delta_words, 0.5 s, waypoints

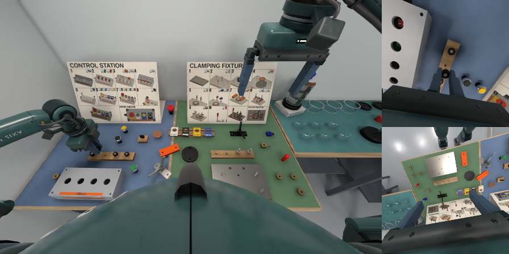R 176 189 271, 0 100 0, -100 0 0, 110. L -379 493 297, 0 100 1, -9 -1 100, 18. Base. Head 0 50. Camera 1430, 0 77 64, 100 0 0

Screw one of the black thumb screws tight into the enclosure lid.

R right 0 L left 71 up 34 near 56 ccw 31 close 18 E499500
